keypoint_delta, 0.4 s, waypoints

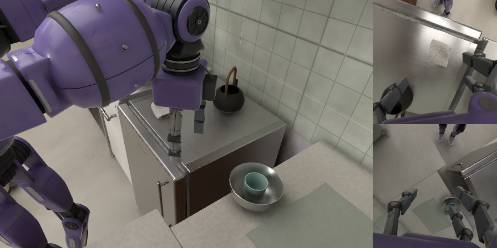R -9 367 402, 0 100 0, 21 0 98, 88. L -65 537 1004, -6 100 -3, -89 -4 46, 128. Camera 728, 0 63 78, 100 0 0

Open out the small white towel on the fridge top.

R500500500501500504499500495 L500569488483495463512504555
